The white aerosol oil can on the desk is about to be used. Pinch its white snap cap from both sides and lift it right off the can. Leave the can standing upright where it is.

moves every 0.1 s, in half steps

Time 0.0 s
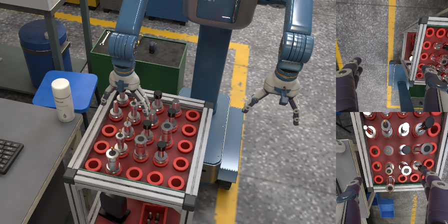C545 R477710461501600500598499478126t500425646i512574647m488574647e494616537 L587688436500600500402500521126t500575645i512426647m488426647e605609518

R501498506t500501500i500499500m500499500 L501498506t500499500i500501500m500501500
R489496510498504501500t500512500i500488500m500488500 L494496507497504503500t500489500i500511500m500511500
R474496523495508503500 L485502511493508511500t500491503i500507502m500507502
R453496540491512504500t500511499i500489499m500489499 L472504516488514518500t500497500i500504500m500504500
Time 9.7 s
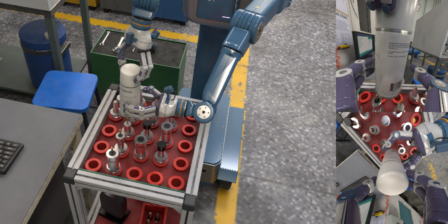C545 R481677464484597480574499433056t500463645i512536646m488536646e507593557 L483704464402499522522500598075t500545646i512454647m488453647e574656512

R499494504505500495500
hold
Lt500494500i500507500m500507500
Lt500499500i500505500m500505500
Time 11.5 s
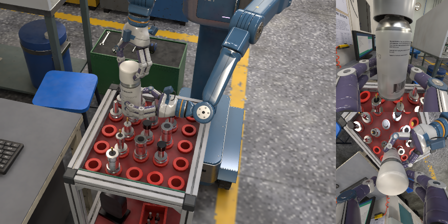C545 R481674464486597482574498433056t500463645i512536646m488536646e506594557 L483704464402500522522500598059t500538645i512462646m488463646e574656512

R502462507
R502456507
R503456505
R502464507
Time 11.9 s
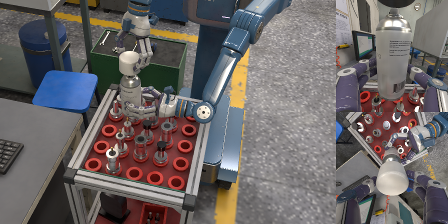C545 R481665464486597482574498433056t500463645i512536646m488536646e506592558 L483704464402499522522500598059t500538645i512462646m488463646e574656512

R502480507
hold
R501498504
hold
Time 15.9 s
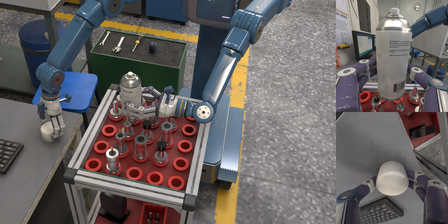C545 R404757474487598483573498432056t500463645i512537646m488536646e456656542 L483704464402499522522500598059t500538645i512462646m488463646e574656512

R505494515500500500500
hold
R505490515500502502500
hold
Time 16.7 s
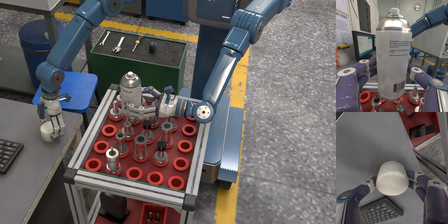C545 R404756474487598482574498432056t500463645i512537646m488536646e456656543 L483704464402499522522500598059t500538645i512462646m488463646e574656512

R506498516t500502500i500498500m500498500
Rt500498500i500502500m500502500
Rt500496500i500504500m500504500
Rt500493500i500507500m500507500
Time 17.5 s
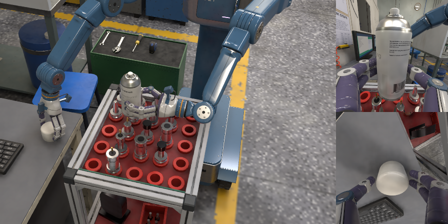C545 R404757474487598482574498432074t500454645i512545646m488545646e456656543 L483704464402499522522500598059t500538645i512462646m488463646e574656512

R505470515
R504444517t500494500i500506500m500506500
R504416517502502500500
R504398517t500494500i500506500m500506500
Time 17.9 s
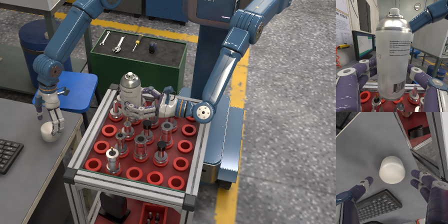C545 R404749474488598483574498433082t500450645i512549646m488549647e455647545 L483704464402499522522500598059t500538645i512462646m488463646e574656512

R504392517
R503388515
R501386513
R502388511
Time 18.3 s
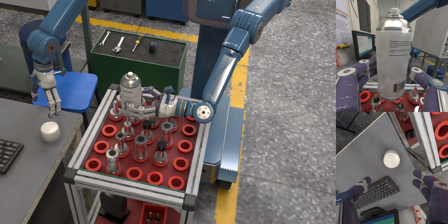C545 R405723474488598483574498433091t500445645i512553646m488553647e454632550 L483704464402499522522500598059t500538645i512462646m488463646e574656512

R505388512
R512388511
R520390511
R529394507
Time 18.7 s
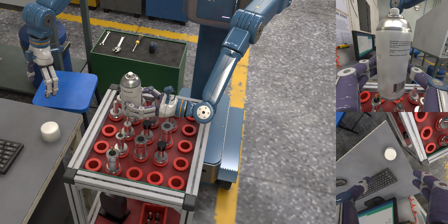C545 R407700474488598483574498433091t500445645i512554646m488553647e456621555 L483704464402499522522500598059t500538645i512462646m488463646e574656512

R540398505502502499500
R552404504505502497500
R567412502505502497500
R578426500505502497500
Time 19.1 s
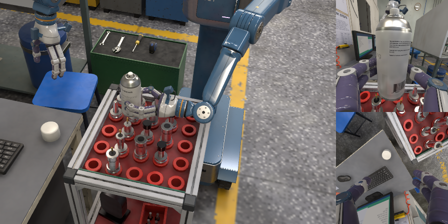C545 R417680473489598486574498432091t500445645i512554646m488553647e463611557 L483704464402499522522500598059t500538645i512462646m488463646e574656512

R589438499507500496500
R597450497508500494500
R602464494508500492500
R605476492508500492500
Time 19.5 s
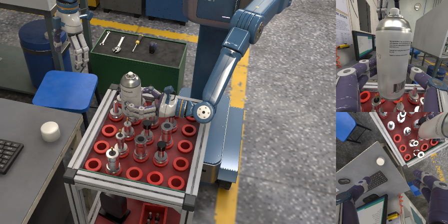C545 R437669470493599491574499432091t500445645i512554646m488553647e474604556 L483704464402499522522500598059t500538645i512462646m488463646e574656512

R609486493508500494500
R607494493508500494500
R609498493508500494500
R609504493506500493500
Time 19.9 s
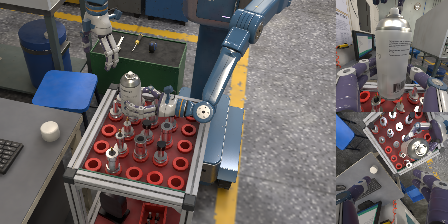C545 R460667468496600497574501433091t500445645i512554646m488554647e487601552 L483704464402499522522500598059t500538645i512462646m488463646e574656512

R607504493504500493500
R590502495503500495500
R568502498
R545502501501500496500
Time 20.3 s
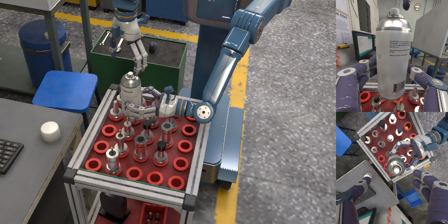C545 R479668465499600500574501432091t500445645i512554646m488554647e498600549 L483704464402499522522500598059t500538645i512462646m488463646e574656512

hold
hold
hold
R502498507
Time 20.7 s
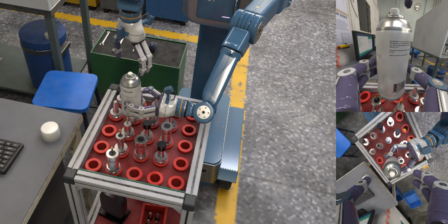C545 R481668465500600500574500432091t500445645i512554646m488554647e499601549 L483704464402499522522500598059t500538645i512462646m488463646e574656512

R502500507t500507500i500495500m500495500
R502512507
R501528506i500495500m500495500
R499550504i500498500m500498500
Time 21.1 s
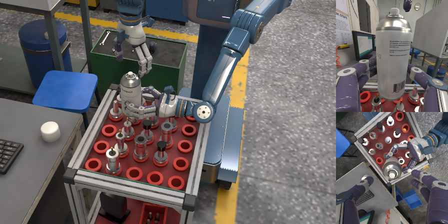C545 R482671465500600500574500432081t500451645i512549646m488549646e499601549 L483704464402499522522500598059t500538645i512462646m488463646e574656512

R500562502t500510500i500493500m500493500
R501566502t500498500i500498500m500498500
R501560504t500507500i500491500m500491500
R501544504t500496500i500502500m500502500
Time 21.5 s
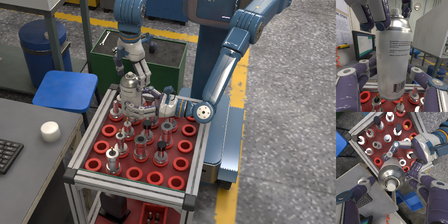C545 R481685464500600500574500432073t500454645i512545646m488545647e498604546 L483704464402499522522500598059t500538645i512462646m488463646e574656512

R501530506i500502500
R501514506m500504500
hold
hold
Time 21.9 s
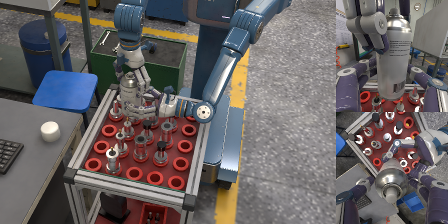C545 R481689464500600500574500432077t500452645i512546646m488546647e498605545 L483704464402499522522500598059t500538645i512462646m488463646e574656512

Rt500505500i500495500m500495500
Rt500512500i500488500m500488500
Rt500512500i500488500m500488500
Rt500511500i500489500m500489500
Rt500506499i500496499m500497499
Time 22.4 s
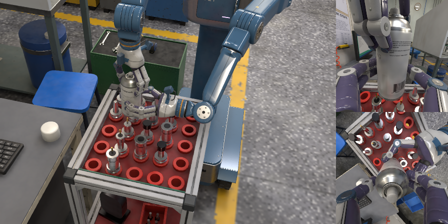C545 R481689464500600500574500432060t500460646i512538647m488537647e498605545 L483704464402499522522500598059t500538645i512462646m488463646e574656512

Rt500520496i500487498m500488498
Rt500532490i500477495m500478495
Rt500533490i500475495m500476495
Rt500535488i500471493m500472493
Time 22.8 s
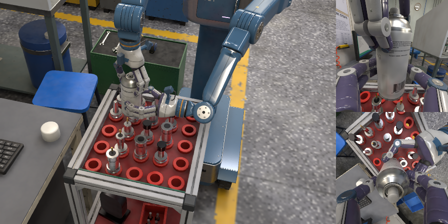C545 R481689464500600500574500432057t500463645i512538646m488537646e498605545 L483704464402499522522500598059t500538645i512462646m488463646e574656512

Rt500534489
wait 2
Lt500481496i500517498m500517497
Lt500498500i500502500m500502500
Lt500502500i500498500m500498500
Lt500504500i500496500m500496500
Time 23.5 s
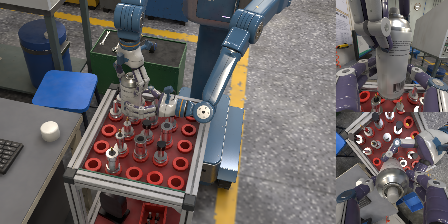C545 R481689464500600500574500432057t500463645i512537646m488537646e498605545 L483704464402499522522500598063t500541645i512460646m488461647e574656512

Lt500507500i500493500m500492500
Lt500508500i500492500m500492500
Lt500505500i500495500m500495500
Lt500501500i500499500m500499500
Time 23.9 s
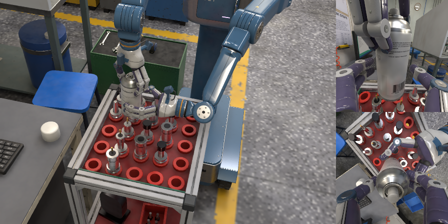C545 R481689464500600500574500432057t500463645i512537646m488537646e498605545 L483704464402499522522500598077t500548645i512453647m488453647e574656512

R496496509 L514496512t500503500i500497500m500497500
R480498516 L531496507
R461498526 L549496501t500506500i500494500m500494500
R443500534 L566496497
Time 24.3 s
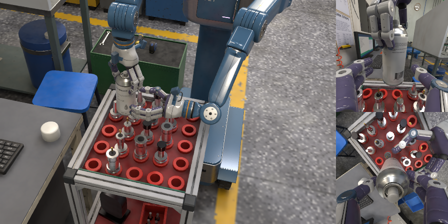C545 R475690467501600500574500432057t500463645i512537646m488537646e495604546 L490703462402499522522500598085t500552645i512450647m488450647e577654511

R428500542500500502500 L570498498t500507500i500493500m500493500
R417502548 L555500501
R409502552 L536500505
R404502555
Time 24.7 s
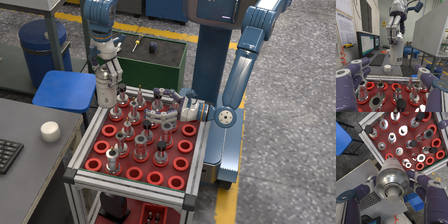C545 R457691476500600500574499433057t500463645i512537646m488537646e482602553 L500704460402499522522499598096t500557646i512444647m488444647e582650508

R404502555 L504494509
R404500555
R404504555
R406508556 L502496509
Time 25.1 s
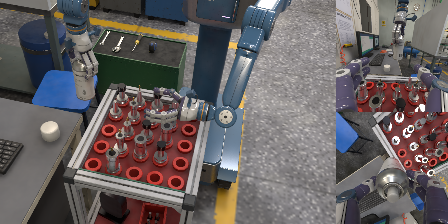C545 R437693486501600499574499433057t500463645i512537646m488537646e467604562 L500704460402499522522499598096t500557646i512444647m488444647e582650508

R406516556 L502496509
R413530553
R423550547
R437568540
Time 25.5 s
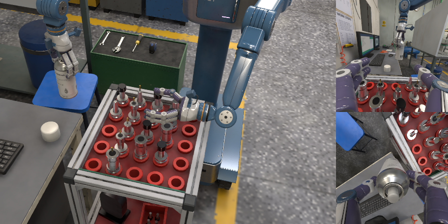C545 R420702495501600499574499433057t500463645i512537646m488537646e454611568 L500704460402499522522499598096t500557646i512444647m488444647e582650508

R453582532
R472592524
R486592517
R495586513
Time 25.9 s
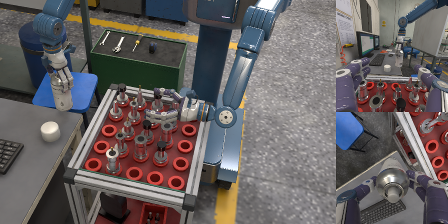C545 R414723498500600500574500433057t500463645i512537646m488537646e448621565 L500704460402499522522499598096t500557646i512444647m488444647e582650508

R500572510
R502554509
R502538509
R502526509
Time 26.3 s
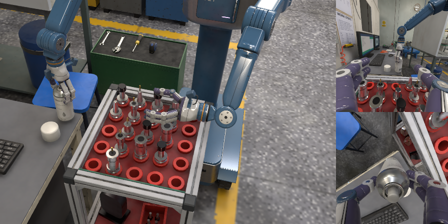C545 R414735498500600500574500433057t500463645i512537646m488537646e448628560 L500704460402499522522499598096t500557646i512444647m488444647e582650508

R500512510
hold
hold
hold
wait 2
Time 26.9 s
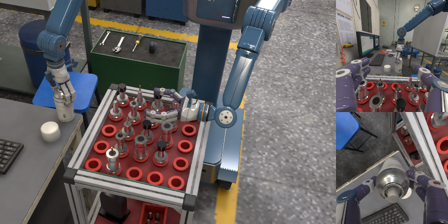C545 R414736498500600499574500433057t500463645i512537646m488537646e448629560 L500704460402499522522499598096t500557646i512444647m488444647e582650508

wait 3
Rt500520496i500484498m500484498
Rt500502500i500498500m500498500
Rt500498500i500502500m500502500
R500498508t500496500i500504500m500504500
Rt500493500i500508500m500508500
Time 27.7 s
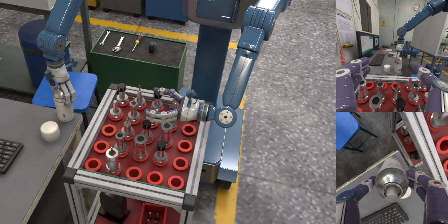C545 R414736498500600499574500433063t500459645i512539647m488539647e448629560 L500704460402499522522499598096t500557646i512444647m488444647e582650508

Rt500493500 L501496506
Ri500504500m500504500
Rt500499500 L502496509
R500488510t500497500i500503500m500504500
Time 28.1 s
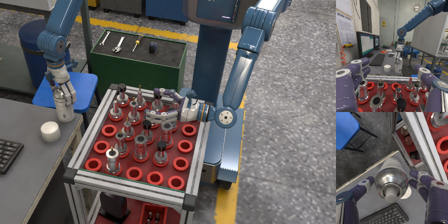C545 R414736498500600500574500433075t500453645i512545647m488545647e448629560 L500704460402499522522499598096t500557646i512444647m488444647e582650508

R500472510
R502450511t500494500i500506500m500507500
R502430511
R500420510t500493500i500507500m500507500
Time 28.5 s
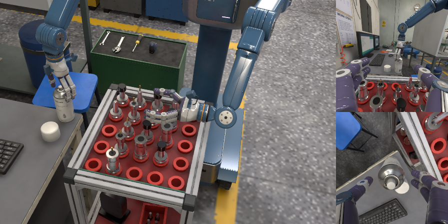C545 R414727498500600499574500433085t500448645i512550647m488551647e448624563 L500704460402499522522499597096t500557646i512444647m488444647e582650508

R499418512
R499428512t500494500i500506500m500506500
R500446510
R500466508
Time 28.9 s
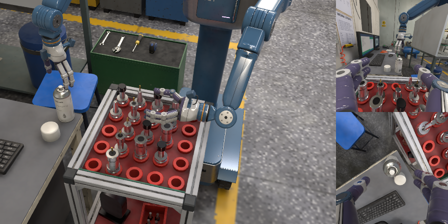C545 R414714498500600499574500433096t500443645i512556647m488557647e449618568 L500704460403499522522499597096t500557646i512444647m488444647e582650508

R500484508
hold
R500498510
hold
